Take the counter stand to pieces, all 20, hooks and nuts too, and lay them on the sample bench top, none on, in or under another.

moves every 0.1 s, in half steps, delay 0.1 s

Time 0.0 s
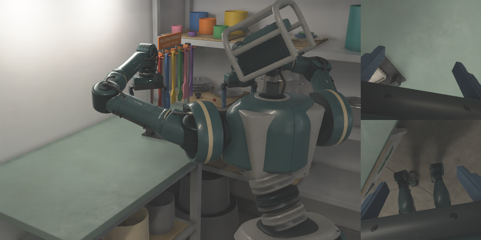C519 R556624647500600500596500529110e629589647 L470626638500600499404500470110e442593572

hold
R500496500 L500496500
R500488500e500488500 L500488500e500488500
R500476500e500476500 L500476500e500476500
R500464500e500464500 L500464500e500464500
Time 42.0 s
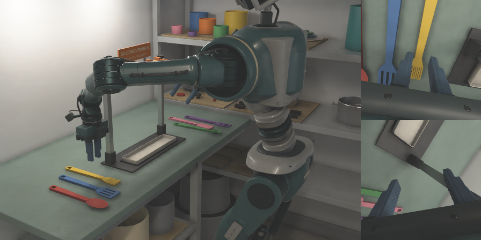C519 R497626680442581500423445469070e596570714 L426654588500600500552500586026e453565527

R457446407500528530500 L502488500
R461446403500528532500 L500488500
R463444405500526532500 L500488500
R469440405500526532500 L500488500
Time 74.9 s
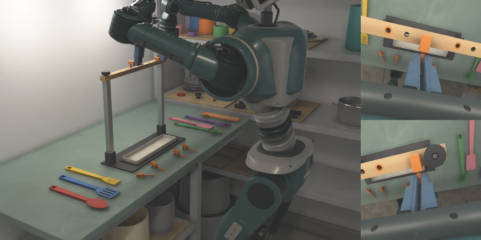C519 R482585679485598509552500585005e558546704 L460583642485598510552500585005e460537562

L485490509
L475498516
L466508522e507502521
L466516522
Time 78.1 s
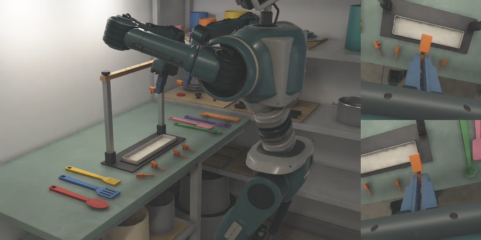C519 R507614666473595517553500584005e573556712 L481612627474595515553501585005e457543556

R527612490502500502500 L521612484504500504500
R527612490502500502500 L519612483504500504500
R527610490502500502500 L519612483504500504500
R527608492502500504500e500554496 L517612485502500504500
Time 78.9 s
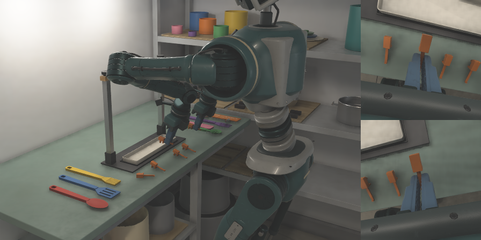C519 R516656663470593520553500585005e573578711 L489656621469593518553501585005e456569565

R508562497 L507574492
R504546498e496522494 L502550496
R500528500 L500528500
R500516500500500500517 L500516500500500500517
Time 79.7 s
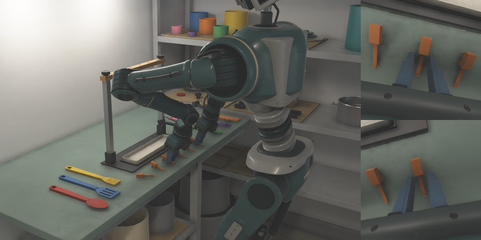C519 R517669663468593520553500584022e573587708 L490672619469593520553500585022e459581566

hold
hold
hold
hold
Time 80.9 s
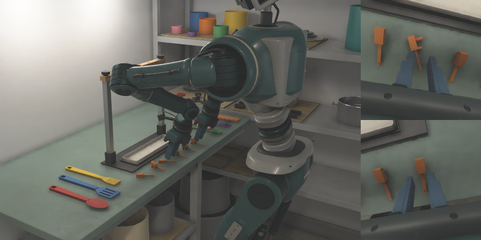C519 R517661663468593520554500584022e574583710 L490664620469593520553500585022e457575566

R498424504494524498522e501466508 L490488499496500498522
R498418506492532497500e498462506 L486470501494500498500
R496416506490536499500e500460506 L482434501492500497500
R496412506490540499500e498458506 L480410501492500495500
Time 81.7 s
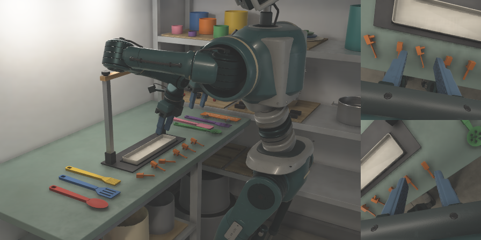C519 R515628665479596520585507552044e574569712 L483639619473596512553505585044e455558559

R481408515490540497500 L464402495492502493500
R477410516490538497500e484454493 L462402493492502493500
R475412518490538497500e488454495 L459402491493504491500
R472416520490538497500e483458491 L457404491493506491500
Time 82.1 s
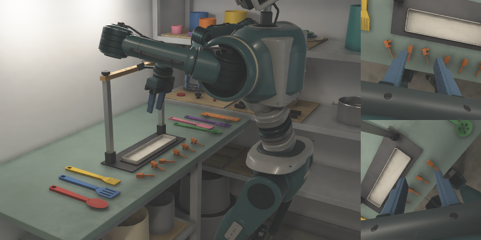C519 R511609668486597518596509525044e572560712 L475618618478597507555507583044e455546550

R468418524490538497500 L457406491493506491500
R462422527492540497500 L455408491495506492500
R458426529492540499500 L451412488495506492500
R454432531490538499500e477454482 L449418488495506492500
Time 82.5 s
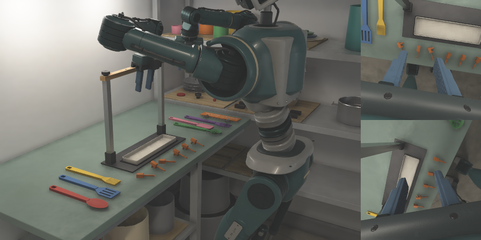C519 R504592673493599514600508496044e569552710 L466598616485599503559506580044e456539542

R449440532490538499500e475452480 L449424490495506492500e509478489
R443450536490538497500e468464478 L446432492497508492500e508480495
R439462538490538497500 L444438494496508494500
R439474540490540497500 L442452496496508494500
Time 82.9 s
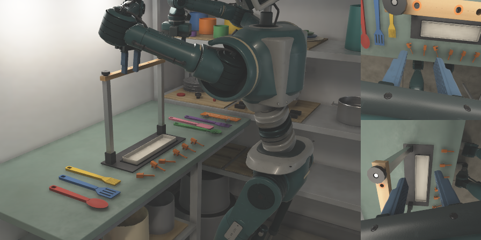C519 R493579680497600507595505468044e563544706 L455583614492600501564504577044e458535539

R439484538492538499500 L442464500497508492500
R445494534492534499500 L440482504499508492500
R456498529494534500500 L439496506500506494500
R475500518498540500500 L447506508500506496500
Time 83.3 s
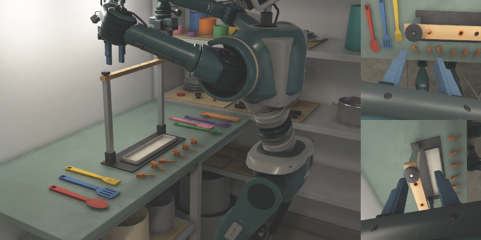C519 R482576687500600501583500444044e553543701 L442576614498600500568501573044e458535541

R490500505500544500500e498488494 L457512507500506496500
R498500500500530500500e504484496 L476508504
L492504501500500500500
R500500500502502500500
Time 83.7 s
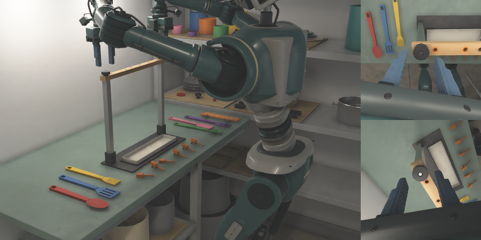C519 R479576689500600500567499426044e551541699 L435578615501600500570499571044e457537545

L500500500
hold
R500502500 L500502500
R500512500 L500512500
R500524500 L500524502
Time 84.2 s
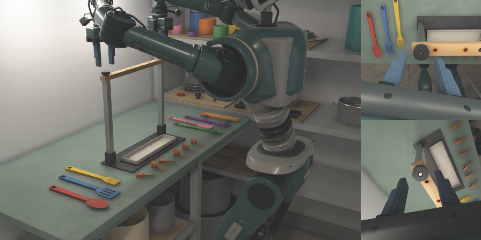C519 R479576689500600500567500426044e551540699 L435578615500600500570500571044e457537545

R498532500 L500532502e496508498
R498532500 L500532502e498506496
R500524500 L500524500
R502514502500500500460 L500516500500500500460
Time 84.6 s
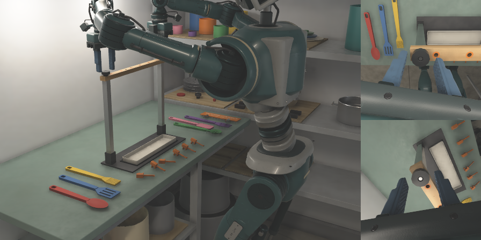C519 R479582689500600500567500426044e551543700 L435584616500600500570500571044e456539544

R500506500500500502460 L500508500500500500460
R500504500500500500460 L500504500500500500460
R500502500500500500466 L500502500500500500467
R500502500498494500500 L500502500500496500500
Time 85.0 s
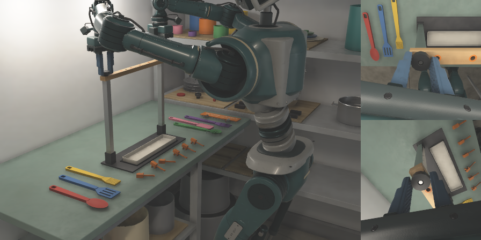C519 R479584689500600500567501426029e552544700 L435586616500600500570500571029e456540544

R500502500498466500500 L500502500500468500500
R500502500498434500500 L500502500500434498500
R500502500498408500500 L500502500500406498500e502492500
R500502500498392498500 L500502502502390498500
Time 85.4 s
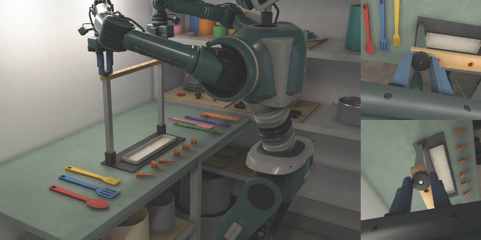C519 R479584689499600500582501443028e552545701 L435586616500600500553500585028e456540544

R500502500498384498500 L500502502502384498500e504486498
R500502500498384498500 L500502502502384498500
R502502500498384498500e500502500 L500502502502384498500e506486498
R502502500498384498500 L500502502502384498500
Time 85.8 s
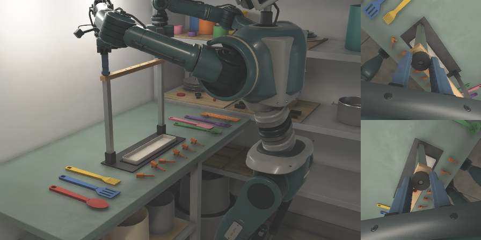C519 R479583689499600501598501519028e551547701 L435586616500600499476501597028e457537544

R500502500498384498500 L500502502504384500500
R500502500498384496500 L500502502502384500500e506486496
R500502500498384498500 L500502502502384500500
R500502500498384498500e498502500 L500502502502384500500e508482499
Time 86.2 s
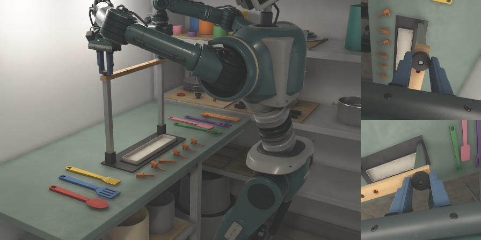C519 R479583689499600500553500585028e551548701 L435586616500600499412500547028e458535544

R500502500498384498500 L500502502502384500500
R500502500498384498500 L500502500502384500500e508482499
R500502500498384498500 L498502500504384500500
R500502500498384498500 L500502502502384500500e510482501
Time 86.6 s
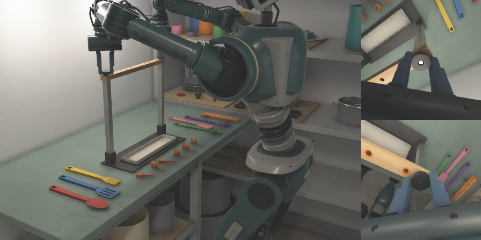C519 R479583689500600500473500596028e551549701 L435586616500600499406500467028e459531545

R500502498498384498500 L500502502502384498500
R500502500498384498500e500502500 L500502502502384498500e510482503
R502502500496382498500 L500504500504384498500
R502502500496384498500 L500504502504384498500e512480503
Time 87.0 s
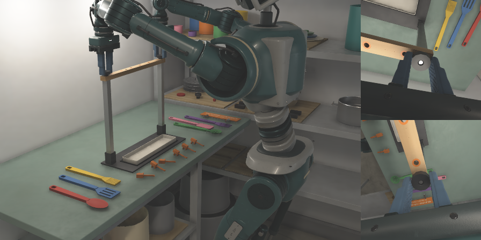C519 R479583689499600501411499545028e550550701 L435586616499600499461499408028e461527545

R502504500498384498500 L500504502502384498500
R500504500498384498500e500486498 L500504502502384498500e502498500
R500504500498384496500 L500504500502384500500
R500504500498384496500e500492498 L500504500504384500500e496504496
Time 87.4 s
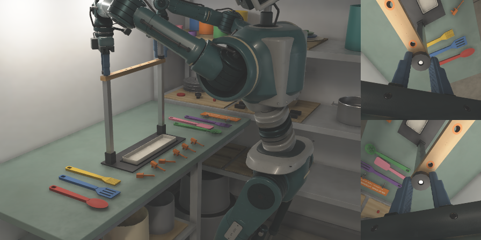C519 R479583689499600500407499464028e551550701 L435586616500600499541499409028e463524547

R500504500498384498500 L500504502502384500500
R500504502500390498500 L498504502502390498500
R500502500500420498500 L498502502502420500500
R500502500500464498516 L500502502502464500516
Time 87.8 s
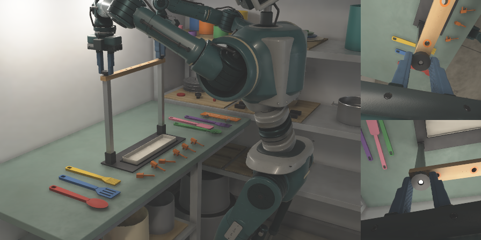C519 R479583689499600500462500408028e551549701 L435586616500600499595500468028e463524547

R500502500500524498500e498494498 L500502502502526500500
R500500502500576500500 L500502500500576500500
R500498500502606500500 L500500500500604502500e490514493
R500498500502614500500 L500498500500614502500
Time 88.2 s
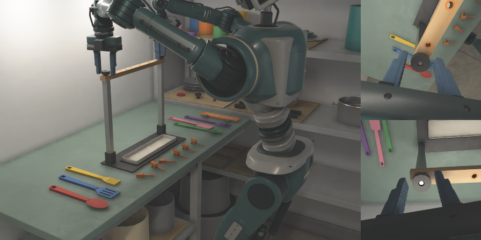C519 R479584689500600500446500416044e551549701 L435586616500600499587499451044e462526546

R500498500502616500500e500490498 L500498500500616502500
R498500500502616500500 L498500500498616500500e490518495
R500500500502616500500 L498500500498616500500
R500500500502616500500 L500500500500616500500e492514497
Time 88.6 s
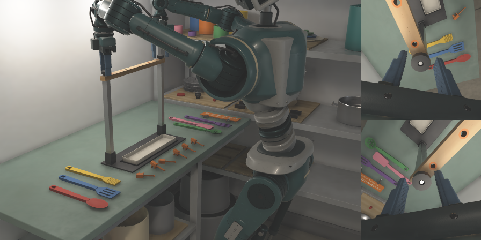C519 R479583689500600500404500473044e551547701 L435586616500600500533500406044e461528545

R500500500502616500500 L500502500500616502500
R500500500502616500500e502490498 L500500500500616502500
R500500500502616500500 L500500500498616502500
R500500500502616502500 L500500500498616502500e494514500
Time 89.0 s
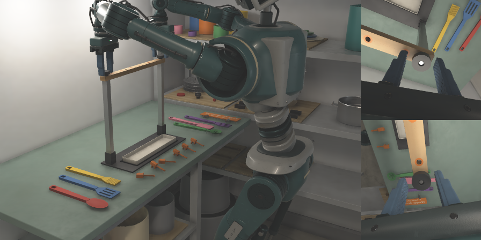C519 R479583689500600500415500553044e551547700 L435586616500600500453500412044e459532544

R500502500500616502500 L500500500498616502500
R500500500500616500500 L500500500498616500500e496510500
R500500500500616500500 L500502500498614500500
R500500500502616500500e502488498 L500500500500616500500
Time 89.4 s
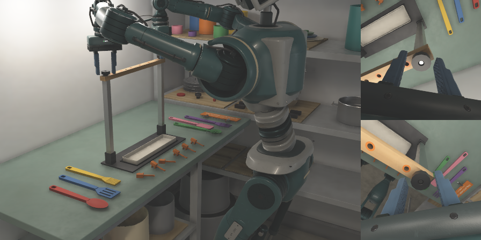C519 R479584689500600500482500598044e552546701 L435586616500600500403500476044e458535544

R500500500502616500500 L500502500500616502500
R500498500502616500500 L500500500500616502500e496510500
R500500500500616500500 L500500500498616502500
R500500500500616500500e502488498 L500498500498616502500
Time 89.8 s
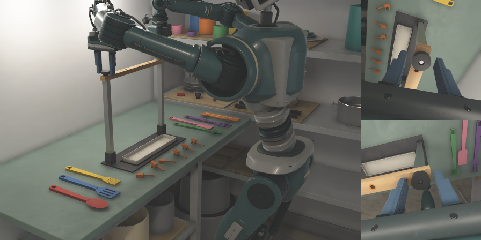C519 R479583689500600500560500580044e552544700 L435586616500600500417500555044e457538544

R500500500502616500500 L500500500498616502500
R500500500502616500500 L500500500500616500500e498508498
R500502500502616500500 L500502500500616500500
R500500500502616500500e504486496 L500500500500616502500
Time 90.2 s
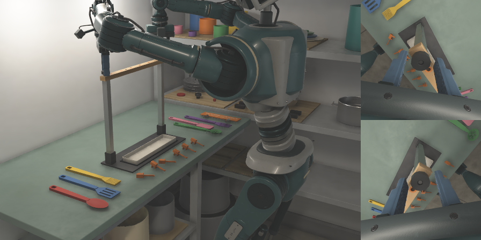C519 R479583689500600500600500510044e552542700 L435586616500600500484500599044e456540544

R500500500502616500500 L500500500498616502500
R500498500502608502500 L500500498498608502500
R500500500500570502500 L500500500500570500500e500500500
L500500500500528500500
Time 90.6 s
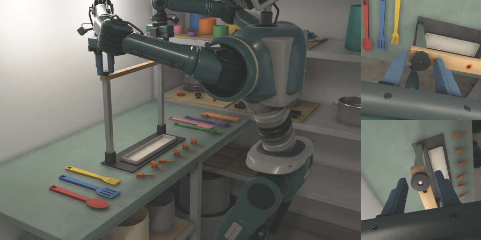C519 R479584689500600500575500434044e553540699 L435586616500600500561500579044e455543544

R500500500500504500500
R500500500500500500460 L500500500500500500460
R500500500500500500460 L500500500500500500460
R500500500500500500461 L500500500500498500460
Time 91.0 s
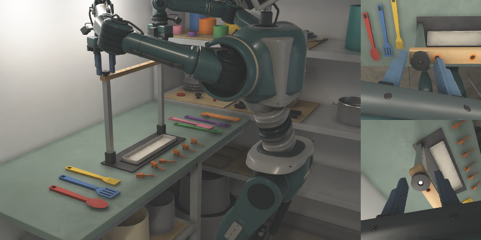C519 R479583689500600500567500425039e553540699 L435586616500600500570500571043e455542544

L500500500500498500466
hold
hold
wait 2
R500500500500466500500 L500500500500468500500
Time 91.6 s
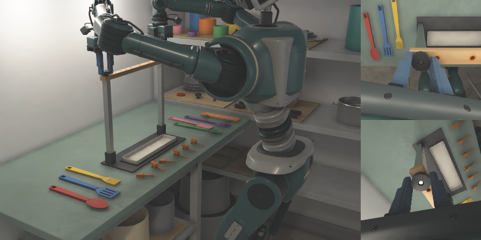C519 R479583689500600500567500425028e553540699 L435586616500600500570500571028e455542544

R500500500500430500500e498502500 L500500500500432500500
R500500500500404500500 L500500500502404498500
R500500500498392500500 L500500500502392498500
R500500500498386498500 L500500502502386498500e504486498
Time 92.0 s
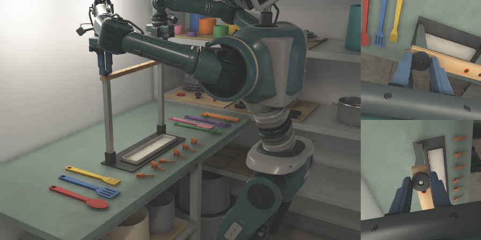C519 R479583689500600500591501458028e553540700 L435586616500600500536500593028e455542544

R500500500498384498500 L500500502502384498500
R502500498498384498500e498502500 L500500502502384498500
R502500498498384498500 L500500500502384498500
R502500500498384498500 L502502500504384500500e504486494
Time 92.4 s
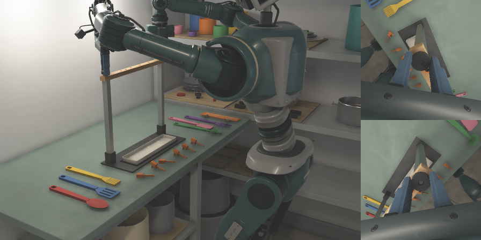C519 R479583689499600500592501538028e552543700 L435586616500600499456501590028e456539544

R500500500498384498500 L500502502504384500500
R500500500498384498500 L500502502502384500500
R500500500498384498500e498506500 L498502502502384500500e504488498
R500500500498384500500 L500502500502384500500
